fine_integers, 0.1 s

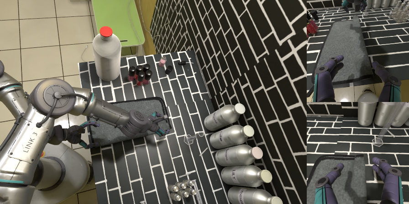R 421 -370 868, 52 -50 -69, -64 -76 7, 50, tips 0 -31 96, 8 31 96, -8 31 97. L 261 -195 864, 52 -61 -59, -80 -59 -10, 50, tips 0 31 96, 8 -30 97, -8 -30 97. Camera 192 -315 1545, 38 3 -92, 51 -84 19
42082,-36955,86765,24790,-8649,10147,5032,0,-3106,9629,760,3058,9642,-760,3054,9673,26122,-19470,86382,22381,-12114,12047,5016,0,3113,9601,760,-3023,9693,-760,-3043,9703

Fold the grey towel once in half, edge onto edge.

43064,-35554,88025,24755,-8982,10199,5051,0,-3098,9633,760,3107,9616,-760,3015,9639,27937,-17811,87047,22721,-11465,11966,5028,0,3111,9603,760,-3015,9699,-760,-3061,9723
